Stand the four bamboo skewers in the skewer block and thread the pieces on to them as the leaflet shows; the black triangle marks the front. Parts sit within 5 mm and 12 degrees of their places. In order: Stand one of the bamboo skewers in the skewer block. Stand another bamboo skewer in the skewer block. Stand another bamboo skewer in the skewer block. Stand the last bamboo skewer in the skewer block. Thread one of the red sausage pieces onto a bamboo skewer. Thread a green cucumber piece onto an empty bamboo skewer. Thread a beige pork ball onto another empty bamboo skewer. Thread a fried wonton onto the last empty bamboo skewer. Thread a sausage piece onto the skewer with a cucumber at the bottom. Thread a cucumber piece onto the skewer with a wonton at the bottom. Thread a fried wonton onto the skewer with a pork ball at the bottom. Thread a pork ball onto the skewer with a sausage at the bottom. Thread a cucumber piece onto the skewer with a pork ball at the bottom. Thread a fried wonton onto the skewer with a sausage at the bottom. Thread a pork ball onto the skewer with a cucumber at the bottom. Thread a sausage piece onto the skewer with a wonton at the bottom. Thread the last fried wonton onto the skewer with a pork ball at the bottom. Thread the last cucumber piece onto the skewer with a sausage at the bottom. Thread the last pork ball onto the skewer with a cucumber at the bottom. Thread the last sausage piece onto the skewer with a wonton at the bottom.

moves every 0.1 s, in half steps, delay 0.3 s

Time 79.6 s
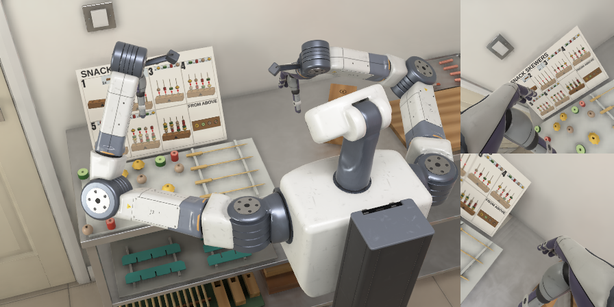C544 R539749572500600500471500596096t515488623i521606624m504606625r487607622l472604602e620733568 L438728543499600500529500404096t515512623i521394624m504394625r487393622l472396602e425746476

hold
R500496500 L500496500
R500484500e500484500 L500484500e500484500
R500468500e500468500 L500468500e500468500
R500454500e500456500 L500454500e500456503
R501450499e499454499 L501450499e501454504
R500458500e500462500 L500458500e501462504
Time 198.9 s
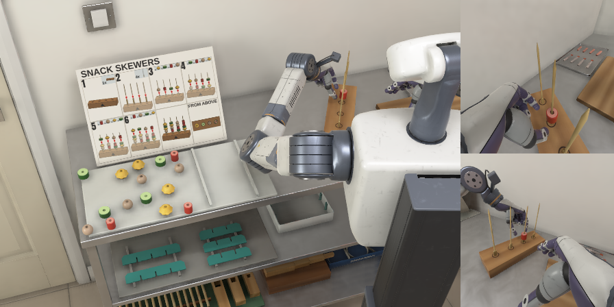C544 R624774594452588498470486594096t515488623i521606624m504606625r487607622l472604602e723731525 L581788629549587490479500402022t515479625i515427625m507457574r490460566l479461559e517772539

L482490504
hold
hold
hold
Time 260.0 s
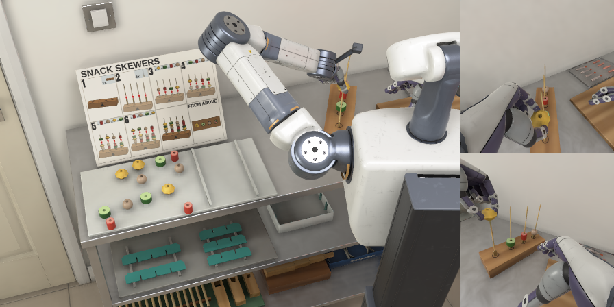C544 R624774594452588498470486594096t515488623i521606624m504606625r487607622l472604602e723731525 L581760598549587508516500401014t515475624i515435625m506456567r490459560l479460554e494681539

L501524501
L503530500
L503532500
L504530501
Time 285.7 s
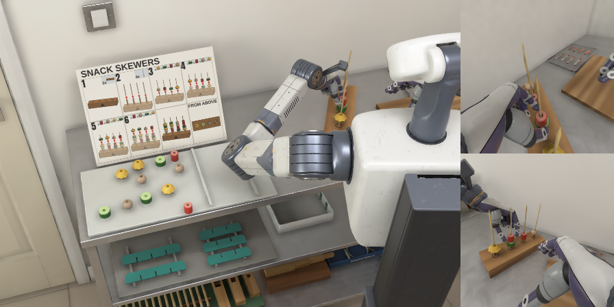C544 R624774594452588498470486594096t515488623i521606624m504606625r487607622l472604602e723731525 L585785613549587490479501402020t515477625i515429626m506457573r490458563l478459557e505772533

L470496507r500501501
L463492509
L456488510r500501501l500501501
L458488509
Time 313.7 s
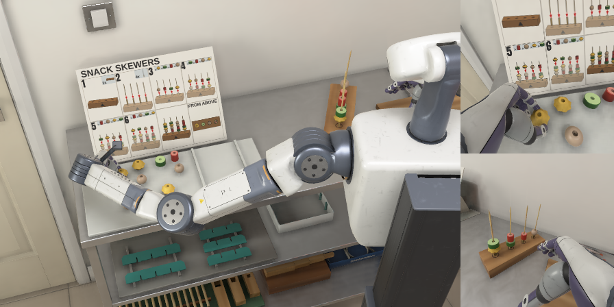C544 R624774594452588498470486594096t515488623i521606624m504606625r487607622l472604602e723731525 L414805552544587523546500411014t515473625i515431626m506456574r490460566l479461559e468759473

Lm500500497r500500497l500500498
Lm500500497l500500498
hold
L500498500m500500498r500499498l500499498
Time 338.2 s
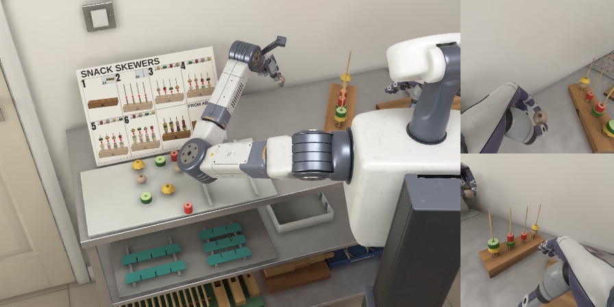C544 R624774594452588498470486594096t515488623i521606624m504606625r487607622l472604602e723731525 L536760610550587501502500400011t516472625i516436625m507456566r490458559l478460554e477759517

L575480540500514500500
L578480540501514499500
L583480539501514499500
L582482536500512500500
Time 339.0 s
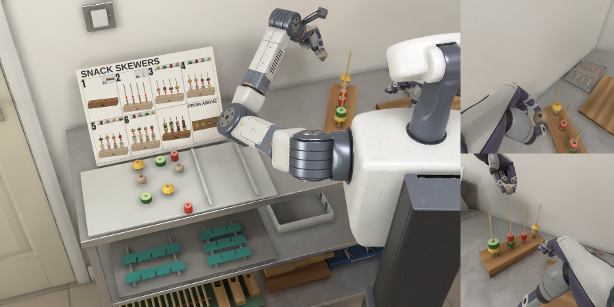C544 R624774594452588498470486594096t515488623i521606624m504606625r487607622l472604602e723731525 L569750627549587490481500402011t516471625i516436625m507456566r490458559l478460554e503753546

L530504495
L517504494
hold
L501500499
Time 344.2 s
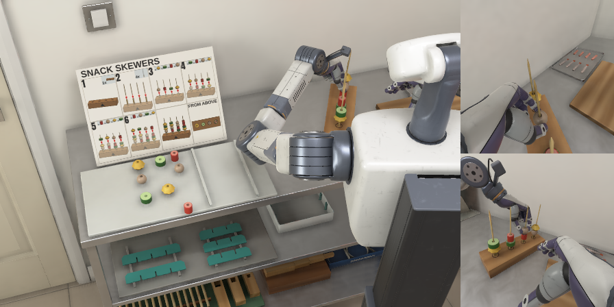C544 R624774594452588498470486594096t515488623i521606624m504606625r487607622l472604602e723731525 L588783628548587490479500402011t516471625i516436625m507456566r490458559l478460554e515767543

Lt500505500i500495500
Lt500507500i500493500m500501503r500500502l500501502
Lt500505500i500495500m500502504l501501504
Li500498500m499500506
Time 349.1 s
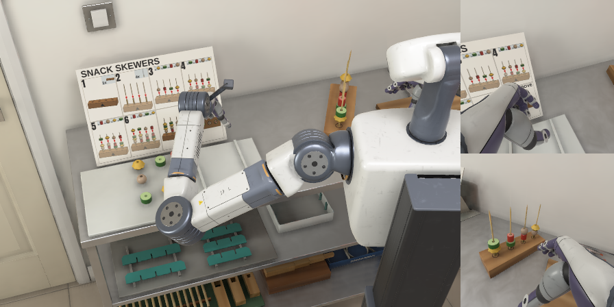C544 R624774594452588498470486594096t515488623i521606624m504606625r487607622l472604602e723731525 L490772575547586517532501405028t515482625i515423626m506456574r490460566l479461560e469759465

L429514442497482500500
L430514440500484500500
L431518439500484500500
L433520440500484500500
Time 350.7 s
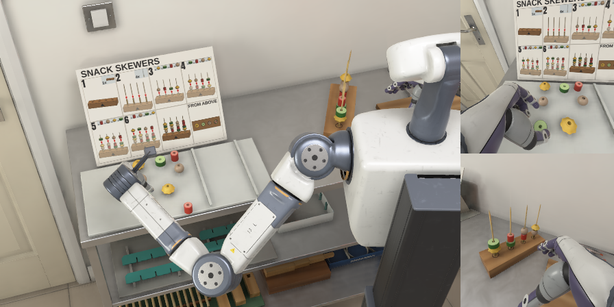C544 R624774594452588498470486594096t515488623i521606624m504606625r487607622l472604602e723731525 L434792528538587533566499425028t515482625i515423626m506456574r490460566l479461560e489771439

L499512499
hold
L500500500
hold
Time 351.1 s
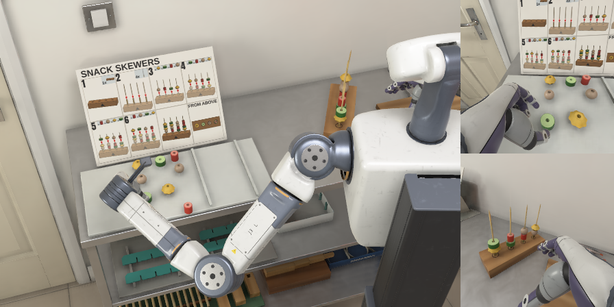C544 R624774594452588498470486594096t515488623i521606624m504606625r487607622l472604602e723731525 L431798526537587533567499426028t515482625i515423626m506456574r490460566l479461560e490773439

hold
L501502501
L501506501
L503510506
L504514507
L506518508
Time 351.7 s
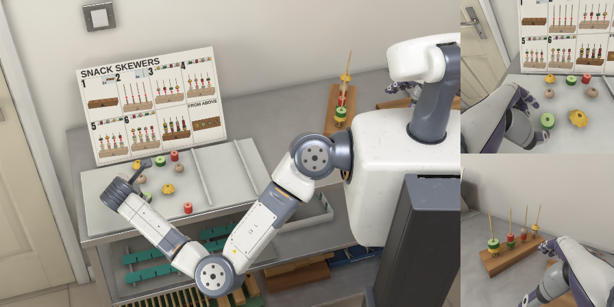C544 R624774594452588498470486594096t515488623i521606624m504606625r487607622l472604602e723731525 L431799526537587533567499426028t515482625i515423626m506456574r490460566l479461560e491773439

L506522508
L507520507
L507516507
L507510507
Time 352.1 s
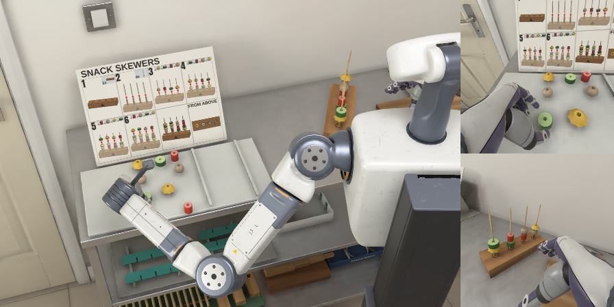C544 R624774594452588498470486594096t515488623i521606624m504606625r487607622l472604602e723731525 L432802527537587533567499426028t515482625i515423626m506456574r490460566l479461560e491774440

L504506504
L501504501
hold
hold
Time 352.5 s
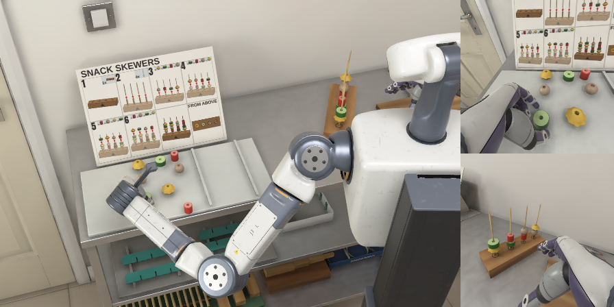C544 R624774594452588498470486594096t515488623i521606624m504606625r487607622l472604602e723731525 L434805529537587533567499426028t515482625i515423626m506456574r490460566l479461560e492775441

hold
Lt500494500i500505500
hold
Lt500494500i500505500
Lt500495500i500505500
Lt500495500i500505500
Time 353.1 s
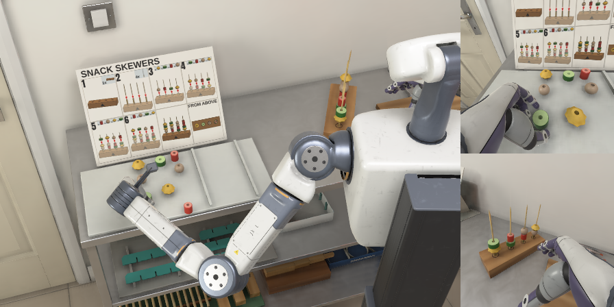C544 R624774594452588498470486594096t515488623i521606624m504606625r487607622l472604602e723731525 L434806529537587533567499426026t515482625i515424626m506456574r490460566l479461560e493776441

Lt500495500i500505500
Lt500499499i500502499
Lt500495498i500506498m500500499r500500499l500500499
Lt500493498i500508498m500500497r500500497l500500497
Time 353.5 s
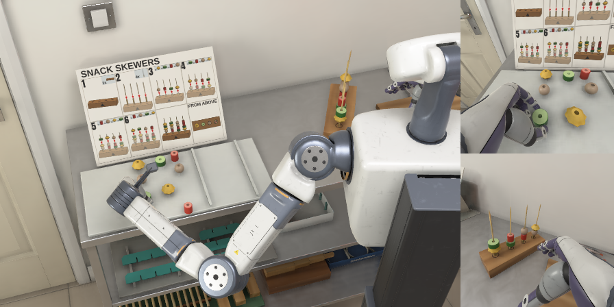C544 R624774594452588498470486594096t515488623i521606624m504606625r487607622l472604602e723731525 L434806529537587533567499426016t515475625i516430626m506456574r490460566l479461560e493776441

hold
Lm500500497r500500497
Li501506499m500500497r500500497l501499498
Lm500500497l501499498
Lm500500497r500500497l501499498
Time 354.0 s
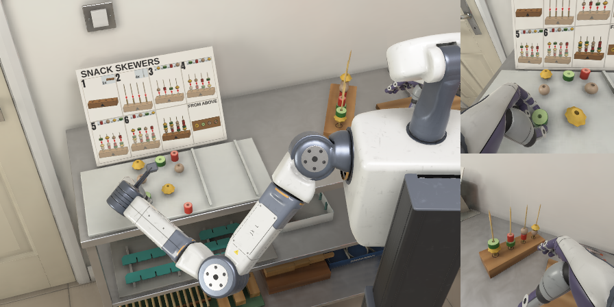C544 R624774594452588498470486594096t515488623i521606624m504606625r487607622l472604602e723731525 L434806529537587533567499426015t515474624i515432625m506456571r490460563l479461557e493776441

Lm500500497l500500498
L500494500
L500484500m500499497r500499498l500500498e496490493
L500474500
L501464499
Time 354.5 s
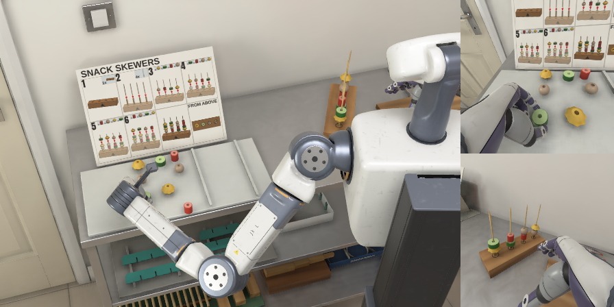C544 R624774594452588498470486594096t515488623i521606624m504606625r487607622l472604602e723731525 L434806529537587533567499426015t515474624i515432625m506456567r490460560l479460554e493776441

L507456504
L514452514501502499500
L524452529501504499500
L539454549500508500500
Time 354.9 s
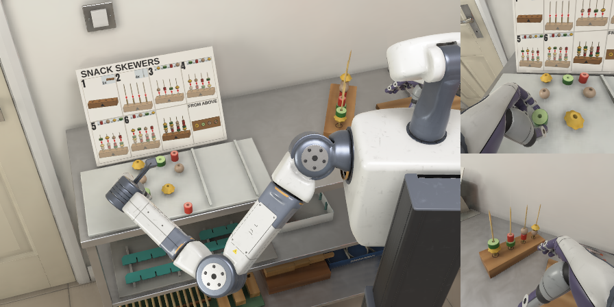C544 R624774594452588498470486594096t515488623i521606624m504606625r487607622l472604602e723731525 L434800529537587533567500426015t515474624i515432625m506455564r490459558l479460553e491773440

L552456564500510500500
L558460576500510500500
L563466576500512500500
L565472568500512500500
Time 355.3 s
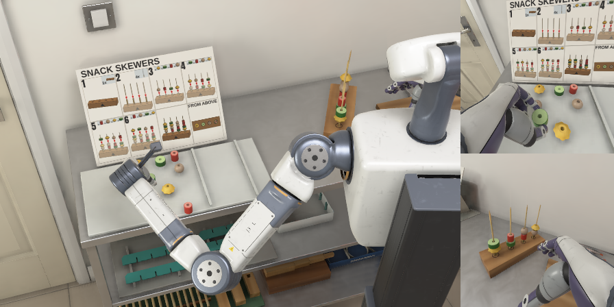C544 R624774593452588498470486594096t515488623i521606624m504606625r487607622l472604602e723731525 L439790535538587532564500424015t515474624i515432625m506455564r490459558l479460552e488771441

L564476560501510499500
L566478556501510499500
L566480553500512500500
L569482553500514500500e475484529
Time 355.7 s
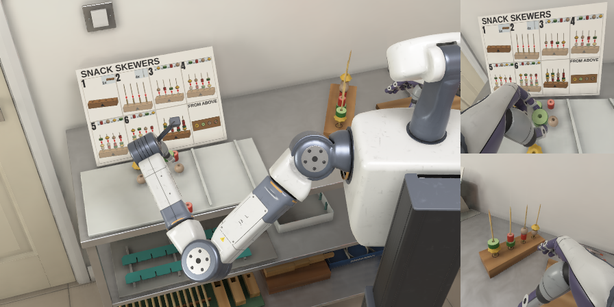C544 R624774594452588498470486594096t515488623i521606624m504606625r487607622l472604602e723731525 L453783550540587528558500418015t515474624i515432625m506455564r490459558l479460552e482770447

L569484550500512500500
L571484550501512499500
L574484550501514499500
L574486553500514500500
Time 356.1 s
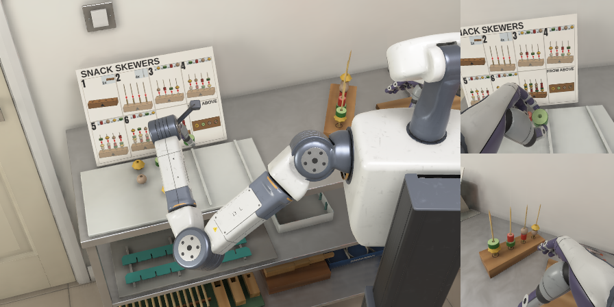C544 R624774594452588498470486594096t515488623i521606624m504606625r487607622l472604602e723731525 L467778562543587525551500414015t515474624i515432625m506455564r490459558l479460552e478767454

L576488554501514501500
L576488551501514499500
L574486550501512499500
L573486551500512500500
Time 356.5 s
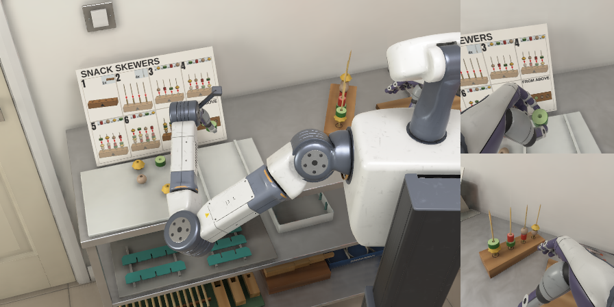C544 R624774594452588498470486594096t515488623i521606624m504606625r487607622l472604602e723731525 L483775573545587520542500409015t515474624i515432625m506455564r490459558l479460552e472764463

L571484553500514500500
L570482554501514499500
L569482556501514499500
L567480557500514500500
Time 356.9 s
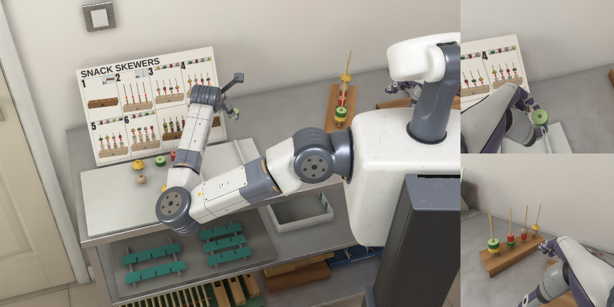C544 R624774593452588498470486594096t515488623i521606624m504606625r487607622l472604602e723731525 L500772584547587516532500405015t515474624i515432625m506455564r490459558l479460552e467757476

L567480560500512500500
L567480560501514499500
L569478559501514499500
L570476557501514501500
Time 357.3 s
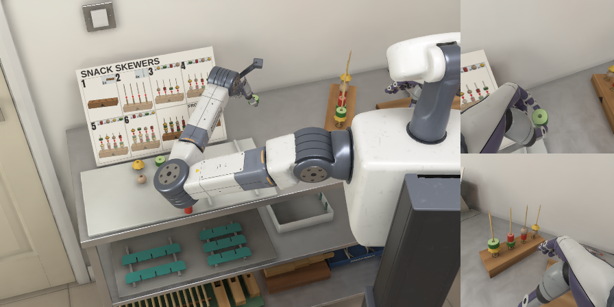C544 R624774594452588498470486594096t515488623i521606624m504606625r487607622l472604602e723731525 L515768596548587511522500402015t515474624i515432625m506455564r490459558l479460552e466753493

L570474557501514501500
L567474560501514499500
L564476557501514499500
L564478557500512500500
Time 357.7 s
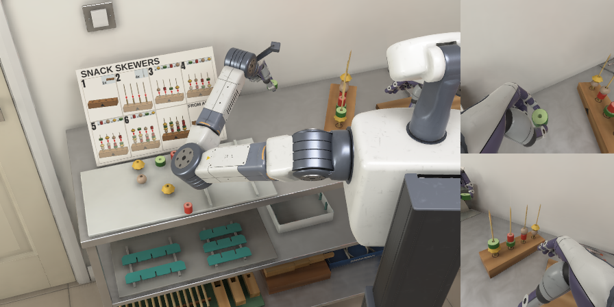C544 R624774594452588498470486594096t515488623i521606624m504606625r487607622l472604602e723731525 L530764609549587506512500401015t515474624i515432625m506455564r490459558l479460552e475758513

L564480557500512500500
L567480554501514501500
L570480551501514501500
L571480550501512499500
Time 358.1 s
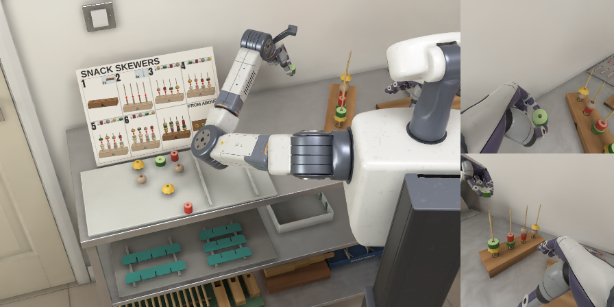C544 R624774594452588498470486594096t515488623i521606624m504606625r487607622l472604602e723731525 L544759621550587500501500400015t515474624i515432625m506455564r490459558l479460552e487757531

L574480547501512499500
L576480546501514501500
L576480543501514501500
L574484539501512499500
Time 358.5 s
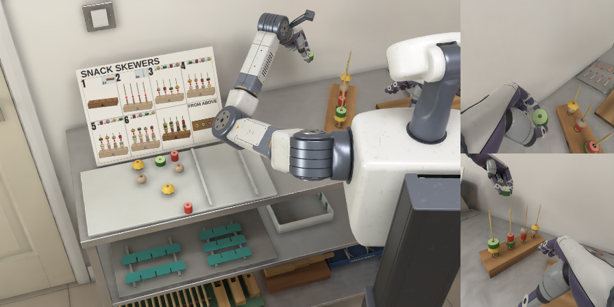C544 R624774594452588498470486594096t515488623i521606624m504606625r487607622l472604602e723731525 L559754633550587495491500400015t515473624i515432625m506455564r490459558l479460552e501753545

L568490530501508499500
L557498516
L542502505
L530502498
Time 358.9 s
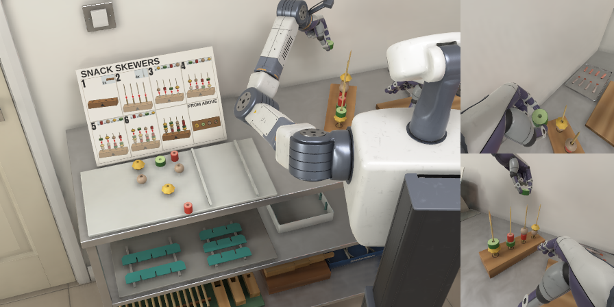C544 R624774594452588498470486594096t515488623i521606624m504606625r487607622l472604602e723731525 L575750642549587490480500402015t515473624i515432625m506455564r490459558l479460552e516746555

L518502496
L510502496
hold
hold
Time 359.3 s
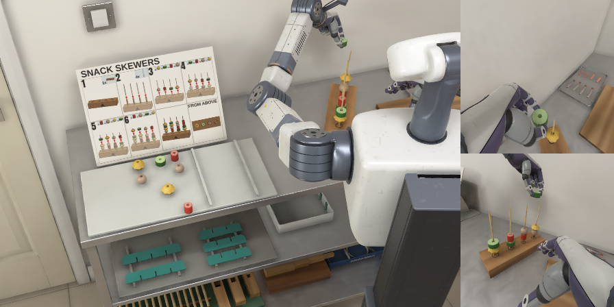C544 R624774594452588498470486594096t515488623i521606624m504606625r487607622l472604602e723731525 L585750644549587490479500402015t515473624i515432625m506455564r490459558l479460552e523744557

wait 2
L504500499
L510502498
L517502494
L520502494
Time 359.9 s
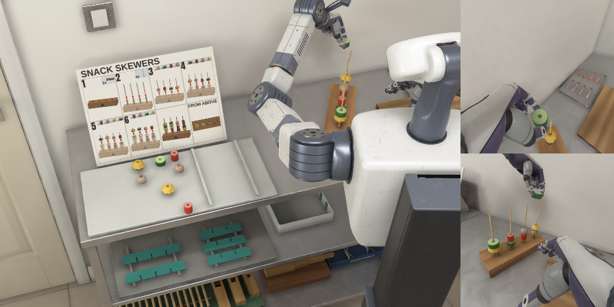C544 R624774594452588498470486594096t515488623i521606624m504606625r487607622l472604602e723731525 L587751643549587490479501402015t515473624i515432625m506455564r490459558l479460552e523745557

L520504494
L516506496
L511506497
L506508500
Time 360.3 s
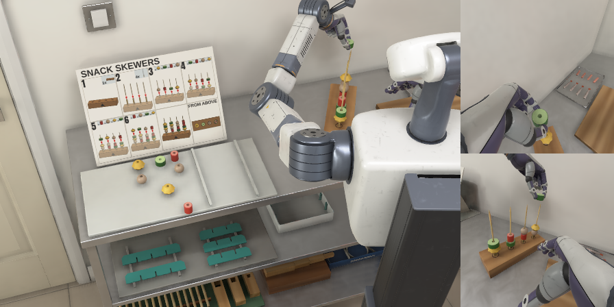C544 R624774594452588498470486594096t515488623i521606624m504606625r487607622l472604602e723731525 L590751642549587490479500402015t515473624i515432625m506455564r490459558l479460552e524745557

L501510501t502494499r499499499l500499500
L500510500
L499510499
L499512499
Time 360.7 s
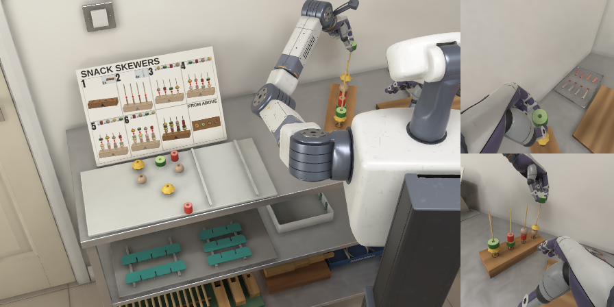C544 R624774594452588498470486594096t515488623i521606624m504606625r487607622l472604602e723731525 L592753642549587490479501402015t515473624i515432625m506455564r490459558l479460552e526746557

L500514500
L500514500
L500512500
L501510499
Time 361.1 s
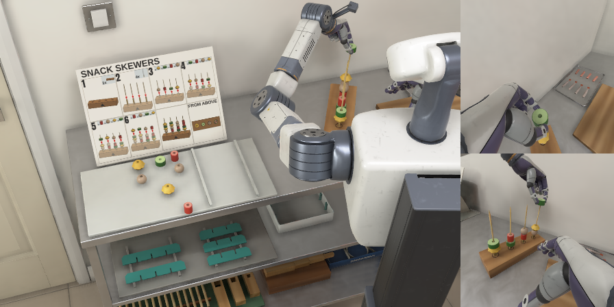C544 R624774594452588498470486594096t515488623i521606624m504606625r487607622l472604602e723731525 L592755642549587490479501402015t516474624i515432625m506455564r490458557l478459552e525748557

L501510499t499494499
L500510500
L500508500
hold
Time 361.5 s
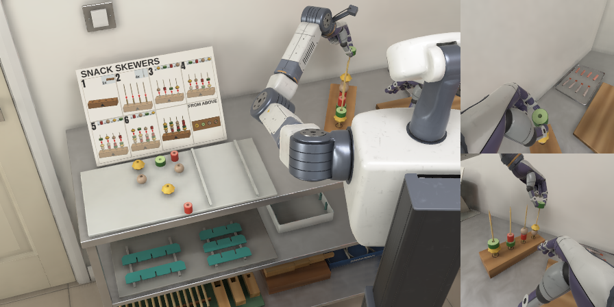C544 R624774594452588498470486594096t515488623i521606624m504606625r487607622l472604602e723731525 L592758642549587490479500402015t516474624i515432625m506455564r490458557l478459552e525749556

L500500500
hold
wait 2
L500506500
L500514500
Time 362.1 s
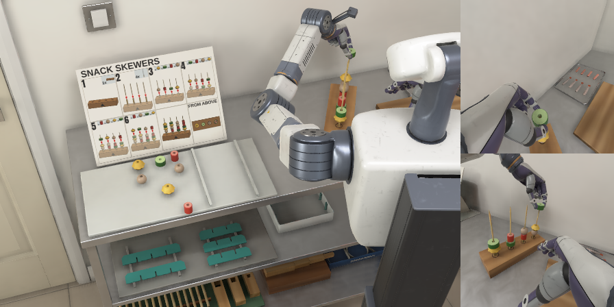C544 R624774594452588498470486594096t515488623i521606624m504606625r487607622l472604602e723731525 L592759642549587490479501402015t515474624i515432625m506455564r490458557l478459552e525750556

L497522500
L496528501
L496534501
L499538501
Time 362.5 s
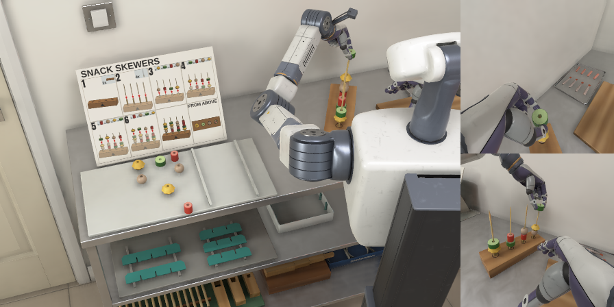C544 R624774594452588498470486594096t515488623i521606624m504606625r487607622l472604602e723731525 L592760642549587490479501402015t515474624i515432625m506455564r490458557l478459552e525751556

L499540501
L499540501
L497536500
L499532499
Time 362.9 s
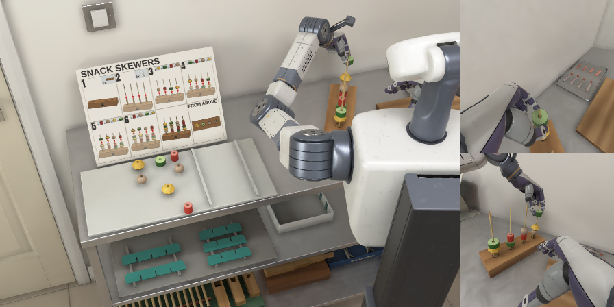C544 R624774594452588498470486594096t515488623i521606624m504606625r487607622l472604602e723731525 L591767642549587490479500402015t515474624i515432625m506455564r490458557l478459552e525754554

L500526500
L500518500
hold
hold
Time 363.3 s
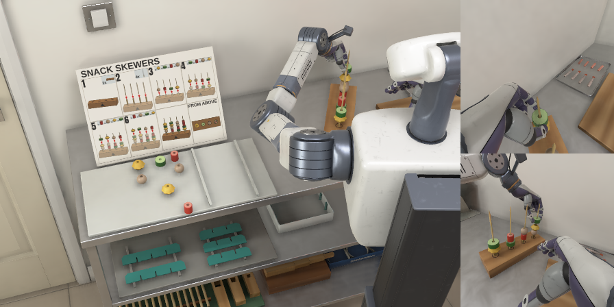C544 R624774594452588498470486594096t515488623i521606624m504606625r487607622l472604602e723731525 L591775642549587490479501402015t515474624i515432625m506455564r490458557l478459552e525757552

hold
hold
Lt501495499i500505499
Lt500498500i500502500
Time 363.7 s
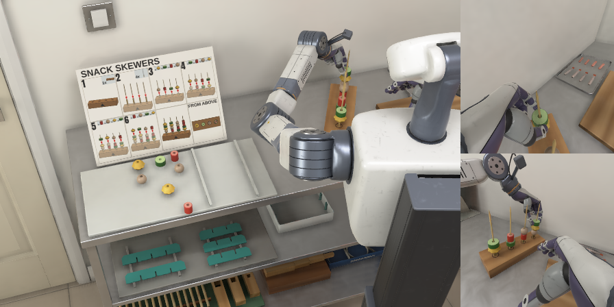C544 R624774594452588498470486594096t515488623i521606624m504606625r487607622l472604602e723731525 L591778642549587490479501402015t515474624i515432625m506455564r490458557l478459552e525758552

Lt500501500i500499500
Lt500503500i501497500
Lt500505500i500495500
Lt500506500i500494500m500501504r500501504l500502502
Li499497500m500500506l500502503
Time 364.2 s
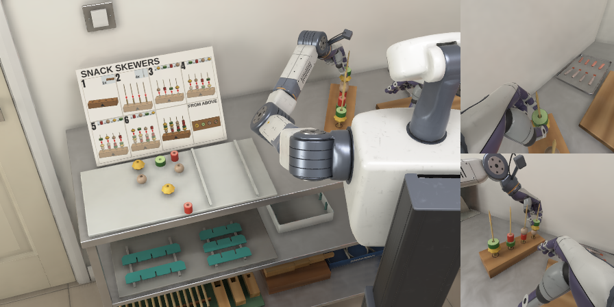C544 R624774594452588498470486594096t515488623i521606624m504606625r487607622l472604602e723731525 L591778642549587490479501402016t515474625i515431626m506455564r490458557l478459552e525758552

Li500499500m500500506l500501502
L499500501m500500505r500500502l500500502
L494500503m500501504r500500502
L487500504m500501503l501500502
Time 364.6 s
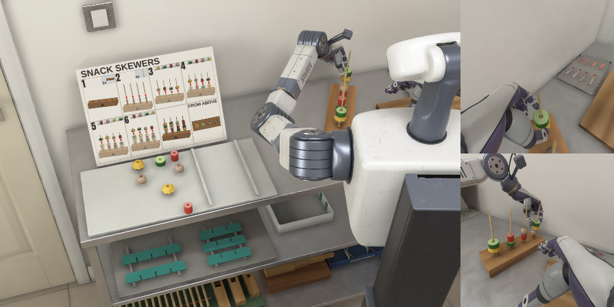C544 R624774594452588498470486594096t515488623i521606624m504606625r487607622l472604602e723731525 L591777642549587490479501402025t515480625i515425626m506456567r490459560l478460554e525758552

L473498507r500500502
L465494508m500500501r500500502l501500502
L459490505r500500502
L456488502r500500502l500500502
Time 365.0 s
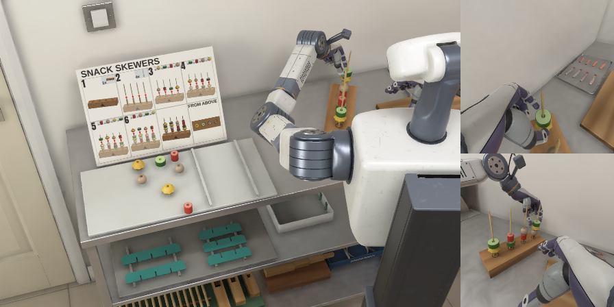C544 R624774594452588498470486594096t515488623i521606624m504606625r487607622l472604602e723731525 L590778643549587490479501402025t515481624i515425626m506456573r490459562l478460556e525758552

L459486499e472490498
L465486496r500501501
L474486495
L483490497
